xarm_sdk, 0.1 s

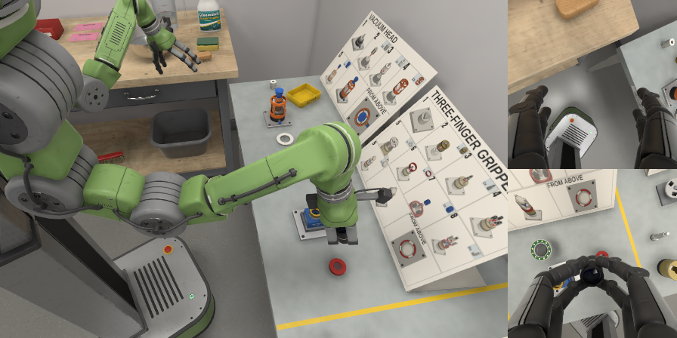R 472 -452 143, 26 -17 -95, -64 -76 -4, 9, tips 19 -12 146, 18 12 145, -18 10 145, -18 -11 145. L 458 353 138, 35 -3 -94, 59 -77 24, 126, tips 18 74 147, 18 -74 147, -18 -74 147, -18 74 147. Base. Camera 152 -595 690, 36 54 -76, 83 -56 0
right.set_servo_cartesian([471.8, -451.9, 143.4, -177.8, -18.1, -40.8])
right.set_gripper_position(59)
right.move_thumb(18.7, -12.4, 145.5)
right.move_index(18.4, 12.3, 145.1)
right.move_middle(-18.4, 10.1, 145.4)
right.move_ring(-18.4, -10.9, 145.2)
left.set_servo_cartesian([457.6, 352.8, 138.3, 165.3, -14.5, 41.6])
left.set_gripper_position(850)
left.move_thumb(18.4, 74.0, 146.6)
left.move_index(18.4, -74.1, 146.5)
left.move_middle(-18.4, -74.1, 146.5)
left.move_ring(-18.4, 74.1, 146.5)
base.move(0.0, 0.0, 0.0)

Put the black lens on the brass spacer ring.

right.set_servo_cartesian([489.2, -396.3, 135.7, -179.3, -8.7, -25.9])
right.set_gripper_position(0)
right.move_thumb(18.4, -4.3, 142.2)
right.move_index(18.4, 0.3, 140.1)
right.move_middle(-17.4, -1.1, 140.3)
right.move_ring(-18.4, 1.1, 140.0)
base.move(0.0, -0.1, 0.0)
